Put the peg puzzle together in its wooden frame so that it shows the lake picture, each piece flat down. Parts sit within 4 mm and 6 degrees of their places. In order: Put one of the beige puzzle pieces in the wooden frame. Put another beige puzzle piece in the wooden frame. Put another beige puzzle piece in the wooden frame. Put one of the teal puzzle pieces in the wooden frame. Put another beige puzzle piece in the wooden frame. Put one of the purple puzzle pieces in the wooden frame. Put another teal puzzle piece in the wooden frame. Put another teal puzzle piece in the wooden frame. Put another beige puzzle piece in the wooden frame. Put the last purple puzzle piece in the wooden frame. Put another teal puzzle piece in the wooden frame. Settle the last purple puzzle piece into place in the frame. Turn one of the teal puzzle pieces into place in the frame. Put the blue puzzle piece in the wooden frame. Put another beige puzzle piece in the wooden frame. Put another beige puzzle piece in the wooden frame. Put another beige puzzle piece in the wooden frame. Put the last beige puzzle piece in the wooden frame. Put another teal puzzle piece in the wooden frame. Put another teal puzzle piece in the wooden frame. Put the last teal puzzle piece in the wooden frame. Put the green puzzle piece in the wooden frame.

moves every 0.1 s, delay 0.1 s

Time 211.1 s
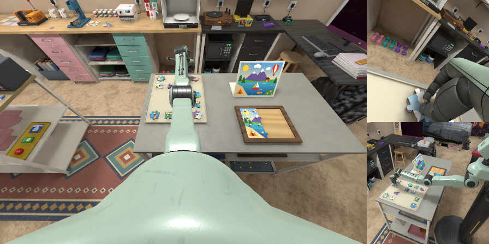C557 R505655458500600502537498593000t520545648i522570649m508552586r486548576e495597341 E500557

R499501500m500500496r500500497
Rm500500496r500501497
Rm500500496r500501497
R499496500
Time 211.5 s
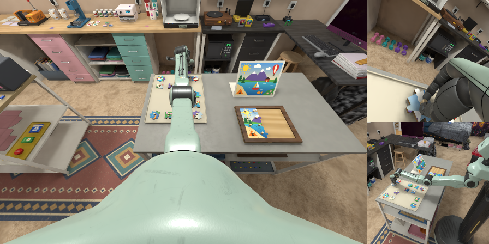C557 R505655458500600502537498593000t519545648i522570649m508552581r486549572e495597341 E500557

R499489500m500500496r500501497e505488501
R499481500e505478501
R499474500500501500500e505474501
R499475499m500501498r500501498e506476501
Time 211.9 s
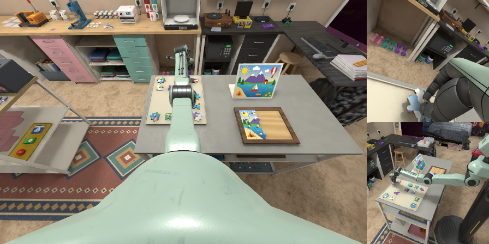C557 R505653458500600502537498593000t519545648i522570649m508552577r486550569e494596341 E500557

R499478500e506477501
R499481500e506478500
R499482500e506478500
R499487500e506480500
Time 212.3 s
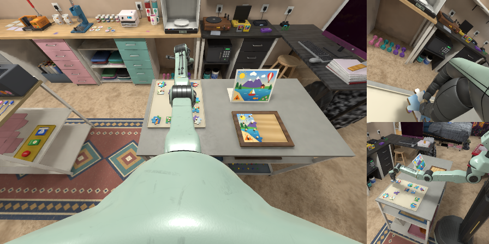C557 R505653458500600502538498593000t519545648i522570649m508553576r486551568e494596341 E500557

hold
hold
hold
hold
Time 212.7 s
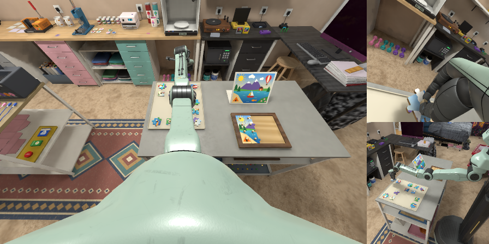C557 R505655458500600502538498593000t519545648i522570649m508553576r486551568e494596341 E500557

hold
R500500497500499500500
R501501494
R503503490500498500500t502510497m500501500
